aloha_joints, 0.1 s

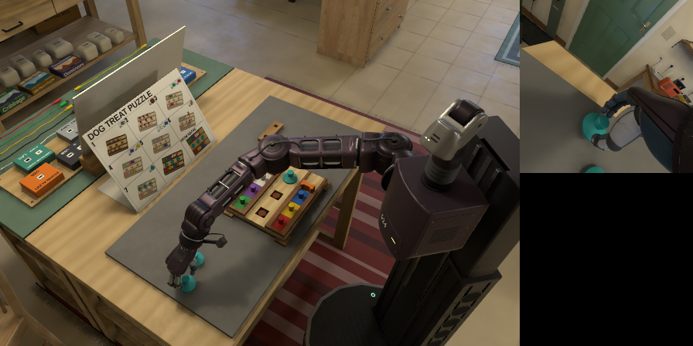R joints 82 25 -98 60 94 -40 -6, 639 -58 47, 0 0 -100, 77 64 0, 36, tips 13 15 104, 20 63 105, 6 64 105, -8 33 55, -18 32 50. Torso joints 626. Base. Camera 560 576 1120, -14 -67 -73, -98 20 0
[1.436, 0.428, -1.704, 1.039, 1.646, -0.704, -0.111, 0.45, 0.013, 0.015, 0.104, 0.020, 0.063, 0.105, 0.006, 0.064, 0.105, -0.008, 0.033, 0.055, -0.018, 0.032, 0.050, 0.626, 0.000, 0.000, 0.000]

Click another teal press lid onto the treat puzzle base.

[1.428, 0.422, -1.717, 1.028, 1.654, -0.687, -0.120, 0.18, 0.013, 0.025, 0.104, 0.020, 0.052, 0.105, 0.006, 0.052, 0.105, -0.008, 0.033, 0.055, -0.017, 0.032, 0.049, 0.629, 0.000, 0.000, 0.000]
